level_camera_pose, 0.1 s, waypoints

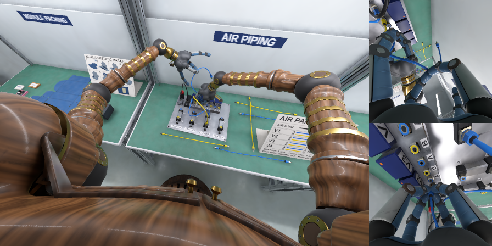R 126 768 658, -30 93 22, -94 -26 -21, 9, tips 0 -14 178, 15 0 179, 1 15 178, -14 -1 178. L 88 563 744, 80 60 9, -24 16 96, 0, tips 0 6 164, 115 0 177, -1 -11 164, -116 0 177. Base. Camera 870, 0 87 50, 100 0 0
R531692415470593522406474479009t500500500i500500500m500500500r500500500 L522641436580560509476516596000t500500500i500500500m500500500r500500500 B500500500

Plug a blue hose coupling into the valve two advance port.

R531692415469593522406474479000t500515491i476500485m498477485r523501486 L522641436580560509477516596000t500482482m501527474 B499500500
